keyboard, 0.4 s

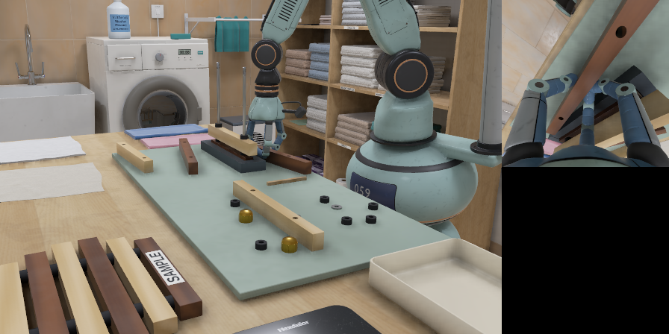R 41 327 1260, 0 100 0, -79 0 -61, 14, tips 0 -22 146, 6 10 141, -5 10 141. Base. Camera 363, 0 28 96, 100 -1 0

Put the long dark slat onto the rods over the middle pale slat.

> r16 x14 thumb 0 -6 5 index 6 4 6 middle -6 4 6
